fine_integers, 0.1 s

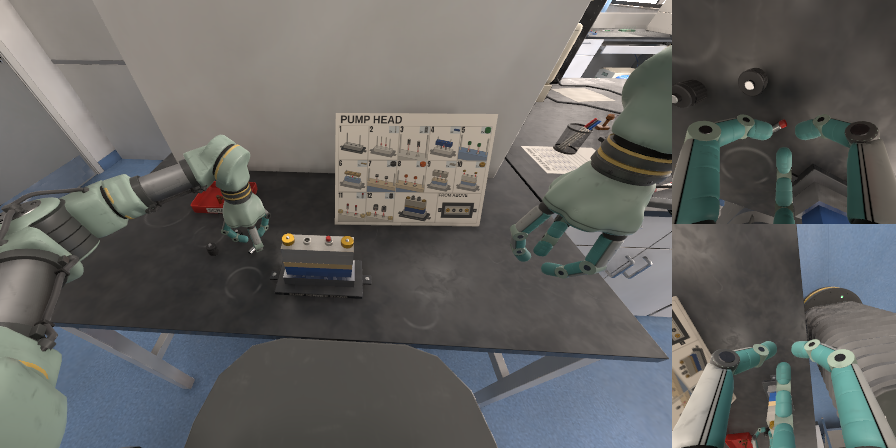R 346 -289 1039, 0 0 -100, -77 64 0, 21, tips 0 -18 147, 16 10 146, -16 9 147. L 513 239 847, 0 0 -100, 91 -42 0, 28, tips 0 22 133, 20 -11 132, -19 -11 133. Base. Head 3 45. Camera 107 4 1332, 70 4 -71, 5 -100 0
34572,-28931,103919,13255,-28472,39,2070,0,-1823,14695,1611,961,14641,-1586,866,14655,51294,23941,84690,-26487,-16857,72,2832,0,2201,13270,1953,-1122,13217,-1902,-1095,13270,0,0,0,527,7855

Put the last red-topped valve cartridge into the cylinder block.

34569,-28932,103921,13252,-28469,34,2083,0,-1821,14699,1627,961,14640,-1591,827,14608,51382,23986,84337,-26493,-16851,59,2800,0,2198,13270,1958,-1130,13210,-1903,-1153,13281,-8,-1,-1,529,7855
